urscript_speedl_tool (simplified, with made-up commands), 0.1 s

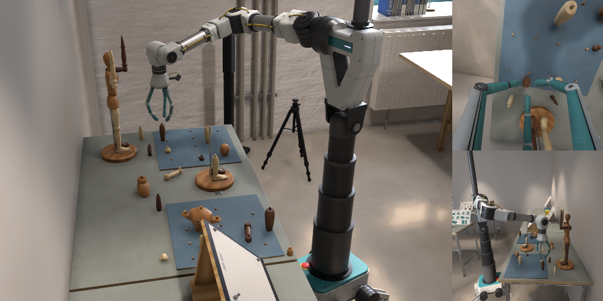R -277 937 2073, 1 100 0, -15 0 -99, 36, tips 0 -24 200, 21 13 199, -21 12 199. Base. Camera 1050, 0 47 88, 100 0 0

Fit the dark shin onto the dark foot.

speedl(in_tool([0.000, 0.000, 0.000, 0.00, 0.00, 0.00]), a=5)
rq_move(202)
set_thumb([0.000, 0.000, 0.000])
set_index([0.000, 0.000, 0.000])
set_middle([0.000, 0.000, 0.000])
set_base([0.000, 0.000, 0.00])
